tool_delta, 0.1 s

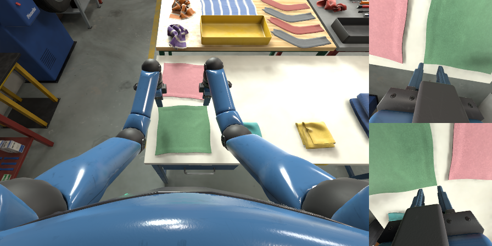R 112 725 525, -4 100 -4, -3 4 100, 36. L -129 724 516, 3 100 -4, 3 -4 -100, 36. Base. Head 0 62. Camera 1609, 0 88 47, 100 0 0

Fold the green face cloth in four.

R499501518500500500501 L499500518 B500500500
